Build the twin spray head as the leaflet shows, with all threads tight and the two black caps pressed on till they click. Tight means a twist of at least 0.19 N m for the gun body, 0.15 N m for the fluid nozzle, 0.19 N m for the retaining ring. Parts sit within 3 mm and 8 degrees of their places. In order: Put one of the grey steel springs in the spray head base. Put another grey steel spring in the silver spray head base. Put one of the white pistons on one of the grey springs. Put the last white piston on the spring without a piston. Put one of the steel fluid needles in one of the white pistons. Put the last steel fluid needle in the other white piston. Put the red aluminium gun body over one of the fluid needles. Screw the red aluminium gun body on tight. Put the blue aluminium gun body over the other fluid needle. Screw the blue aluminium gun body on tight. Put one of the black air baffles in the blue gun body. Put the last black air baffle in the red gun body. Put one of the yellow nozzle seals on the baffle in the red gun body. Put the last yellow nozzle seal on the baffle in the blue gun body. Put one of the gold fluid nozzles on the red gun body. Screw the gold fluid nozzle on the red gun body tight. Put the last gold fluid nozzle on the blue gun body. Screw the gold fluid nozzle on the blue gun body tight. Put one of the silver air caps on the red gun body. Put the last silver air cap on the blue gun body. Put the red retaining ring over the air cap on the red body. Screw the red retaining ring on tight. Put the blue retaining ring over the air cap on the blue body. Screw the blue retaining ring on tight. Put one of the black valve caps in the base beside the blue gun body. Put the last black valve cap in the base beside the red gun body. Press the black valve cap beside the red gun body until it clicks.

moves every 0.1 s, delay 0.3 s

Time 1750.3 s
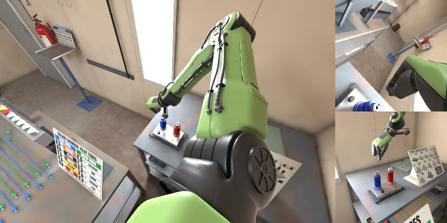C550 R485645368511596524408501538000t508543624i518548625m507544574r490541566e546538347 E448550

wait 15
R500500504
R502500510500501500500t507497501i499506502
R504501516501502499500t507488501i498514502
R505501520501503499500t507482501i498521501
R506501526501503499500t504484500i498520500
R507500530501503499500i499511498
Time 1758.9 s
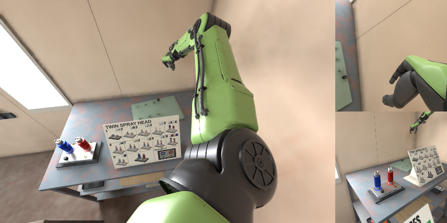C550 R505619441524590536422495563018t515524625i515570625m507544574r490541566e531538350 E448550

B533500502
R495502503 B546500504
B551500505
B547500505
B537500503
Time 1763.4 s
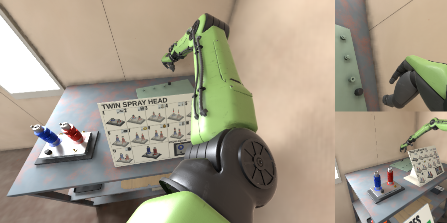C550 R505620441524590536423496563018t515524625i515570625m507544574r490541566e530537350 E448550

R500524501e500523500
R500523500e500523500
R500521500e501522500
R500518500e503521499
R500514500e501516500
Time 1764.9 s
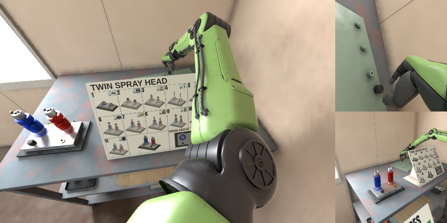C550 R504618441523590536422495563018t515524625i515570625m507544574r490541566e531538350 E448550

R500501499
R500505499e500505500
R500513500e500512500
R500519500e500519500
R500519501e499519500
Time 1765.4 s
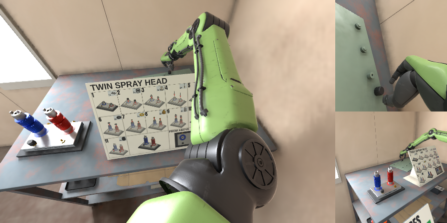C550 R503619441523590536422495563018t515524625i515570625m507544574r490541566e530538350 E448550

R499512500e500513500
hold
hold
hold
hold
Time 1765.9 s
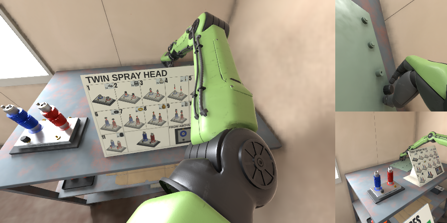C550 R503619441523590536422495563018t515523625i515570625m507544574r490541566e530538350 E448550

R500500500
Rt500507500i500495500
hold
Rt500506500i500495500
Rt500501500i500499500
Rt500505499i501494499m500500499r500500499
Rt500508498i501492498m500500497r500500497
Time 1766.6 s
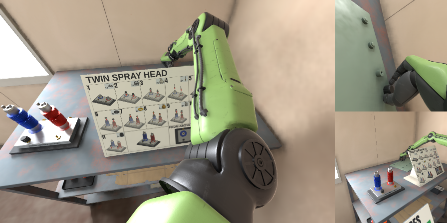C550 R503619441524590536422495563014t515526625i515568626m507544574r490541566e530538350 E448550

Rt500506498i500494498
Rt500506498i500494498m500500497r500500497
Rm500500497r500500497
Rm500500497
Rt501507499i501494499m500500497r500500497
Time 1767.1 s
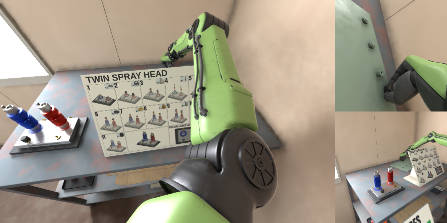C550 R503619441524590536422495563007t515531624i515563625m507544571r490541564e530538350 E448550

Rm500500497r500501498
Rr500501498
Ri501493498m500501498
Rr500501499
R500498500
R500493500e500493500
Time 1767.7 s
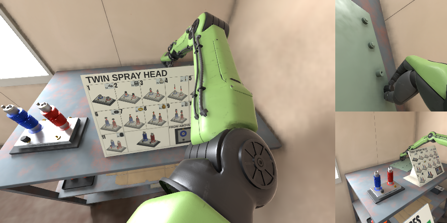C550 R503619441524590536422495563007t515532624i515564625m507544566r490542559e530538350 E448550

R500487500e500487500
R500485499e500485500
R500491498e500490500
hold
hold
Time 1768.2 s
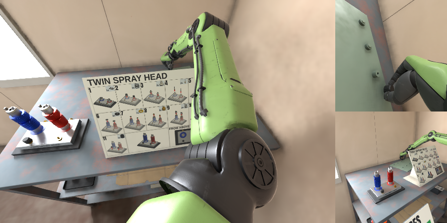C550 R503618441523590536422495563008t515531625i515563625m507545565r490542558e530539350 E448550

hold
hold
hold
R500498500
R500496500e500496500
R500491500e500492500
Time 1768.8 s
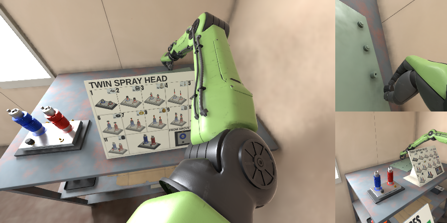C550 R503619441524590536422495563008t515531625i515563625m507545565r490542558e530538350 E448550

R499487500e499488500
R499484499e500484500
R500481499e500481500
R500477499e501478500
R500473500e502476500
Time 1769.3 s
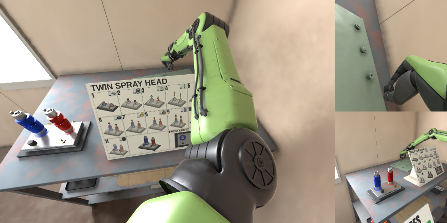C550 R503618441523590536422495563008t515531625i515563625m507545565r490542558e530539350 E448550

R500470499e503475499
R500472499e502475500
R500475499e501476500
R500475499e500477500
R500475499e500477500
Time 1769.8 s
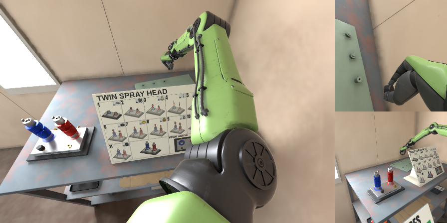C550 R503617441523590536422494562008t515531625i515563625m507545565r490542558e531539350 E448550

R500476499e500477500
R500477499e500477500
R499476499e500477500
R499475499e500477500
R500475499e500476500
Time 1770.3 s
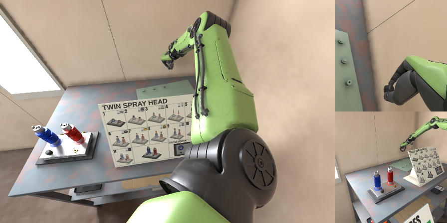C550 R503617441523590536422495562008t515531625i515563625m507545565r490542558e531539350 E448550

R500475499e501477500
R500475499e501477500
R500475499e501476500
R500475499e501477500
R500475499e500477500
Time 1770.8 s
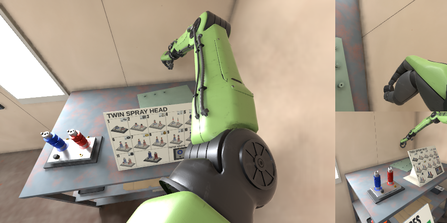C550 R503617441523590536422495562008t515531625i515563625m507545565r490542558e531539350 E448550

R500475499e500477500
R500476499e500477500
R500477499e500477500
R499476499e500477500
R499474499e500476500
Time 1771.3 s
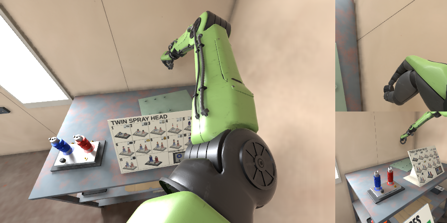C550 R503617441523590536422494562008t515531625i515563625m507545565r490542558e531539350 E448550

R500474499e501476500
R500476499e500477500
R500476499e500477500
R500475499e500477500
R500475499e501477500
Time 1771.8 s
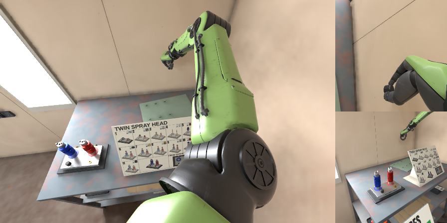C550 R503617441523590536422494562008t515531625i515563625m507545565r490542558e531537350 E448550

R500476499e500477500
R500479499e498478500
R500483499e497480501
R499487499e498486500
R499492500e499491500
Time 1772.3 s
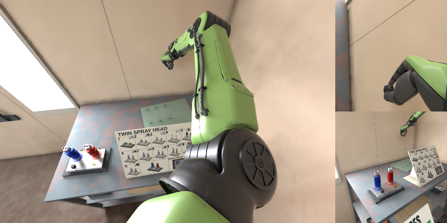C550 R503618441523590536422495562008t515531625i515563625m507545565r490542558e531539350 E448550

R500496500e500496500
hold
hold
hold
B495500500
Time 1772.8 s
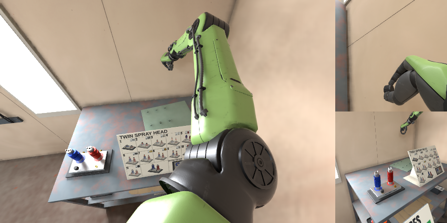C550 R503619441524590536422495563008t515531625i515563625m507545565r490542558e530538350 E448550

B482500500
B469500500
B463500500
B468500499
B482500500
B496500505
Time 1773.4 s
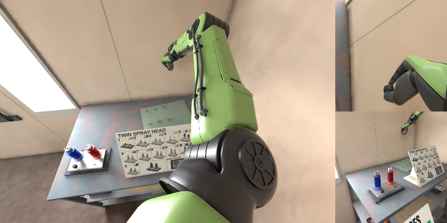C551 R504620441524590536422496563008t515531625i515563625m507545565r490542558e532538348 E448550

B502500515
R492504506 B501500527
R497499500 B500500538
R502496495 B500500547
B500500556
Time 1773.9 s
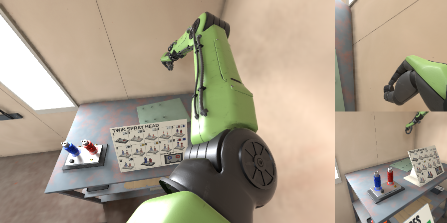C550 R503619441523590536422495563008t515531625i515563625m507545565r490542558e530538350 E448550

R497500500 B500500565
R495502503 B500500573
B500500577
B500500581
R500497497t501508498i500495499r500500499 B500500583
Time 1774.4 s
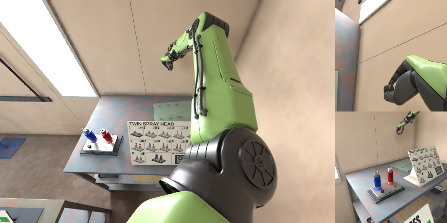C550 R503618441523590536422495563008t515531625i515563625m507545565r490542558e529538351 E448550

B500500583
B500500581
B500500579
Rt501506498i501493498 B500500575
R501499499 B500500569
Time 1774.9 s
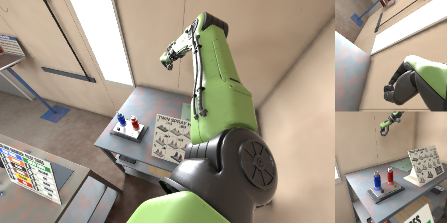C550 R502619441523590536422495563007t515532624i515564625m507545565r490542557e529538350 E448550

B500500562
B500500553
B500500544
R502500500 B500500532
B500500522
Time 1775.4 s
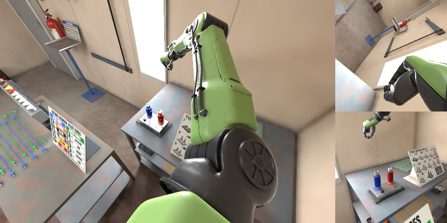C550 R503619441524590536422495563007t516532624i515564625m507545565r490542557e527538350 E448550

R503500500 B500500510
R503499499
hold
hold
hold
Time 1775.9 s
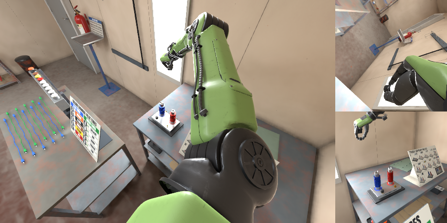C550 R503619441524590536422495563007t516532624i515563625m507545565r490542557e530538350 E448550

R499500500
hold
hold
R501504497
R502509493
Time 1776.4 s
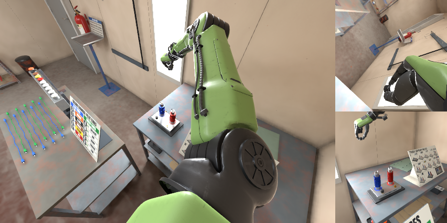C550 R503619441523590536422495563007t516532624i515563625m507545565r490542557e530538350 E448550

R504514488
R504518484500499500500
R504521479
R503523476
R503523474500499499500
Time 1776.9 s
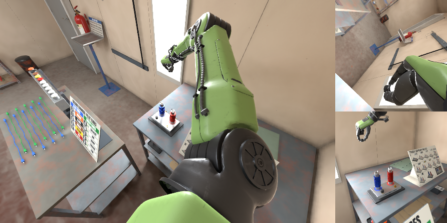C550 R504622439524590536422495563007t516532624i515563625m507545565r490542557e532538350 E448550

R501521473
R500519472500499500500
R499518470499499500500
R498517469t499506498
R496515468500499500500
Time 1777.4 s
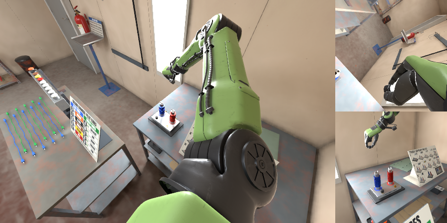C550 R506634427524590537421496561007t516532624i515563625m507545565r490542557e539539349 E448550

R496513467500499500500
R496512467
R495509467499498500500
R495508466
R494506465500499500500
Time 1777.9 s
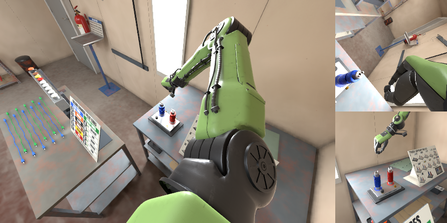C550 R505642411523590537420496560007t515532624i515563625m507545565r490542557e546541348 E448550

R493504465500499500500
R493502468
R494501473499499500500
R496500480499499500500
R497500486
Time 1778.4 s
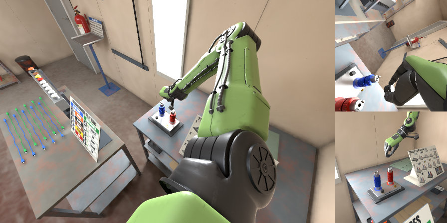C550 R502646393522590538419495558007t515532624i515563625m507545565r490542557e552543346 E448550

R499500493
Rt502507499
hold
R500499500500500500500
hold
